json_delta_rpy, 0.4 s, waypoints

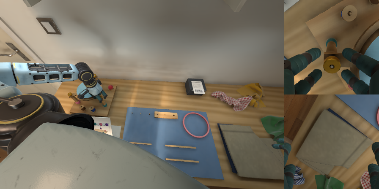R 378 -440 282, 0 0 -100, 50 87 0, 112, tips 19 -66 131, 19 66 131, -19 66 131, -19 -66 131. L 292 432 139, 0 0 -100, 12 99 0, 30, tips 19 23 131, 19 -23 131, -19 -23 131, -19 23 131. Base. Head 29 57. Camera 113 33 715, 47 26 -84, 48 -88 0

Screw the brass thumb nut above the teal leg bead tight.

{"right": {"position": {"x": -0.1, "y": -0.2, "z": -0.1}, "index": {"index_x": 0.0, "index_y": -0.1, "index_z": 0.0}, "middle": {"middle_x": 0.0, "middle_y": -0.1, "middle_z": 0.0}, "ring": {"ring_x": 0.0, "ring_y": 0.1, "ring_z": 0.0}}, "left": {"position": {"x": 17.9, "y": -0.3, "z": -0.8}, "rotation": {"roll": -0.4, "pitch": -4.7, "yaw": 5.9}, "grip": 0.30, "thumb": {"thumb_x": 0.0, "thumb_y": 1.9, "thumb_z": 0.0}, "index": {"index_x": 0.0, "index_y": -1.8, "index_z": 0.0}, "middle": {"middle_x": 0.0, "middle_y": -1.8, "middle_z": 0.0}, "ring": {"ring_x": 0.0, "ring_y": 1.8, "ring_z": 0.0}}, "base": {"forward": 0.0, "left": -0.1, "turn_left": 0.0}, "head": {"pan": 0.0, "tilt": -0.1}}
